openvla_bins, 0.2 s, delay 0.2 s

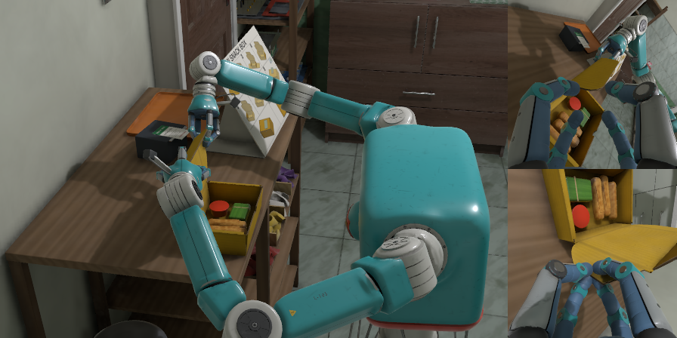R -133 -67 1697, -1 97 -23, -87 -12 -48, 1, tips 0 -9 120, 10 0 122, 0 6 122, -6 0 122. L -151 2 1415, -7 -25 97, -4 -97 -25, 40, tips 0 29 123, 28 0 122, 0 -24 123, -26 0 123. Base. Camera 953, -2 -86 -51

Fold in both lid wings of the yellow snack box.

128 128 128 128 128 128 0 128 128 128 128 128 128 127 128 128 128 128 128 117 138 122 101 143 94 77 128 128 128 128 128 128 128 128 128 128 128 128 128 128 128
